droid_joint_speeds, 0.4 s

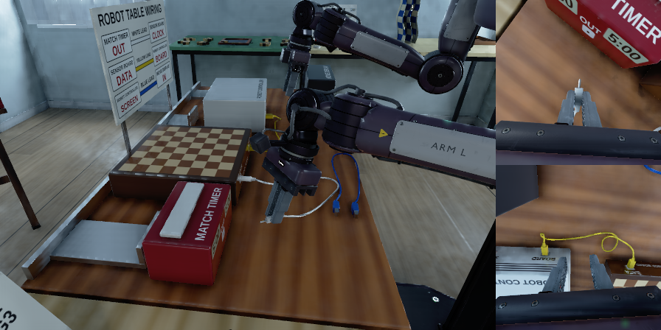R joints 4 -1 16 109 16 -102 137, 471 -334 933, 20 4 -98, -20 98 0, 34. L joints 7 16 -32 96 -9 -86 76, 478 132 831, 25 17 -95, 55 -83 0, 10. Torso joints 823. Base. Camera 459 613 1216, 12 -86 -50, -99 -14 -1

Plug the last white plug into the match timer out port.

[0.00, 0.00, 0.00, 0.00, 0.00, 0.00, 0.00, 0.69, -0.08, 0.02, 0.46, -0.03, -0.76, 0.31, -0.28, 1.00, -0.001, 0.000, 0.000, 0.000]
